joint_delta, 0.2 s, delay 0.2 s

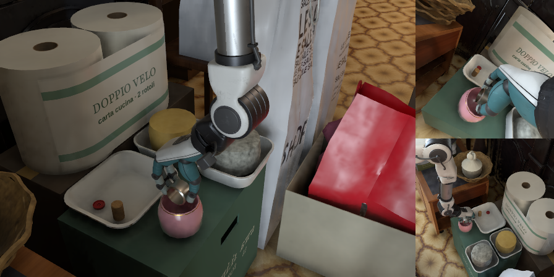R joints 19 81 0 106 -17 -44 -3, 783 -218 480, 0 0 -100, 100 0 0, 38, tips 15 19 124, 20 71 125, 4 72 125, -12 65 122. Camera 452 239 1001, 41 -71 -58, -87 -50 0

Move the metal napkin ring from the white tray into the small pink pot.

R500510500491501498499498t500499500i500501500m500501500r500500500
